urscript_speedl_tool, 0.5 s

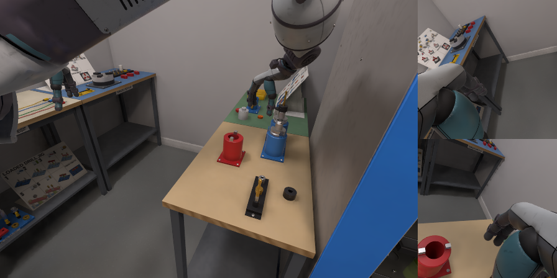R 213 300 767, -1 100 -1, -43 1 90, 85, tips 21 6 153, 34 110 155, 9 111 154. L -514 266 717, 0 100 0, 20 0 -98, 119, tips 21 13 152, 30 -130 154, 6 -130 154. Base. Camera 538, 1 51 86, 100 -2 0

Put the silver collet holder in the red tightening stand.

speedl(in_tool([-0.049, -0.010, 0.003, -0.01, -0.01, 0.69]), a=5) # right
rq_move(73) # right
set_thumb([0.000, 0.000, 0.000]) # right
set_index([0.000, 0.000, 0.000]) # right
set_middle([0.000, 0.000, 0.000]) # right
speedl(in_tool([0.000, 0.000, 0.000, 0.00, 0.00, 0.00]), a=5) # left
rq_move(0) # left
set_thumb([0.000, 0.000, 0.000]) # left
set_index([0.000, 0.000, 0.000]) # left
set_middle([0.000, 0.000, 0.000]) # left
set_base([0.000, 0.000, 0.000])
